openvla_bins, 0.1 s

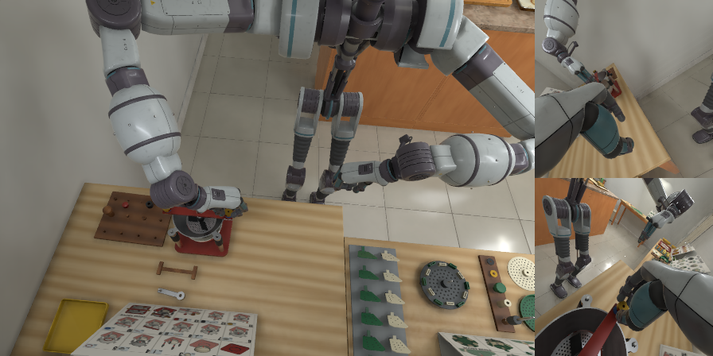R -124 103 988, -2 49 87, 99 -14 9, 16, tips 21 39 153, 34 76 155, 9 75 154. L 256 31 1015, -5 47 88, 99 12 -1, 23, tips 21 -28 153, 22 -88 154, 9 -54 93. Base. Camera 1113, 3 -50 -87

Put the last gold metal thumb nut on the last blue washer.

128 129 129 128 128 128 2 128 128 128 128 128 128 128 128 128 128 128 128 128 128 128 50 128 128 128 128 128 128 128 128 128 128 128 128
